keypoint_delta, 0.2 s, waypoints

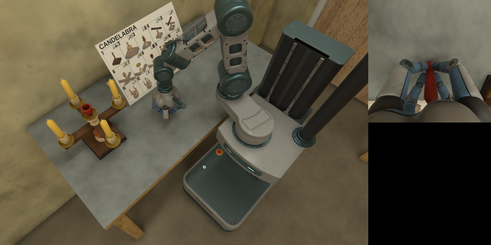R -65 886 591, 0 100 0, -100 0 0, 20, tips 0 -19 158, 20 0 157, 0 19 158, -20 0 157. Base. Camera 938, 1 86 52, 100 -1 0

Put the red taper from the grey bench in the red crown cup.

R500500500484500500516500500t500500499i501500500m500500499r506500500 B500500500
